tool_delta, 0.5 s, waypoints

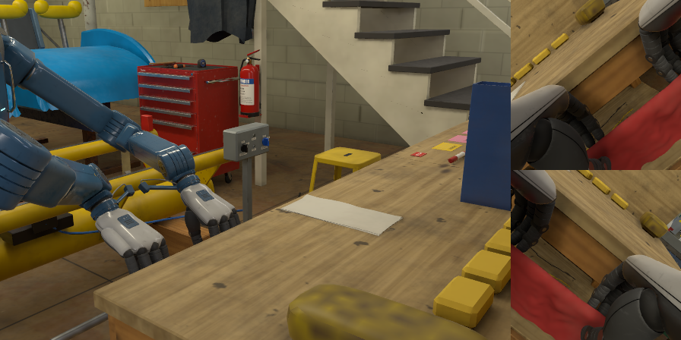R -245 596 1094, 11 99 -8, 83 -14 -55, 27, tips 21 44 177, 30 93 179, 6 91 178, -18 91 173, -39 92 155. L -118 599 1244, 10 99 -10, -71 14 69, 27, tips 21 -42 176, 30 -91 178, 6 -90 178, -17 -91 173, -39 -94 155. Camera 1345, 0 28 96, 100 1 0

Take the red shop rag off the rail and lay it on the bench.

R500499500500500500476t500510500i499497499m500494500r500490500l500488500 L500500500500500500476t500494500i500508500m500510499r500510500l500511500
